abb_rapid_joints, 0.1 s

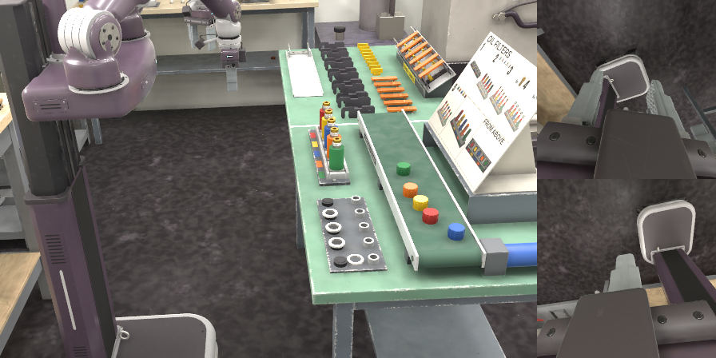R joints -58 60 17 54 0 50 59, 333 261 1042, 0 -1 -100, -1 -100 1, 0. L joints 57 27 15 116 -1 22 1, 240 477 1111, 0 1 -100, 84 -54 0, 57. Torso joints 912. Base. Camera 396 -1517 1683, 2 88 -47, 100 -4 -4
T_ROB_R: MoveAbsJ [-58.2,60.4,16.5,53.8,-0.1,49.6,58.7], vmax, fine, tool0;
T_ROB_R: g_MoveTo 0.0;
T_ROB_L: MoveAbsJ [56.9,26.6,15.4,115.6,-0.7,21.9,0.7], vmax, fine, tool0;
T_ROB_L: g_MoveTo 56.7;
Set_torso [911.6];
Set_base [0.0,0.0,0.0];

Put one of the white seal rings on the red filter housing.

T_ROB_R: MoveAbsJ [-58.1,60.7,16.4,53.5,0.1,49.8,58.4], vmax, fine, tool0;
T_ROB_L: MoveAbsJ [56.7,26.7,15.4,115.4,-0.9,22.1,1.1], vmax, fine, tool0;
Set_base [-2.7,0.0,0.0];
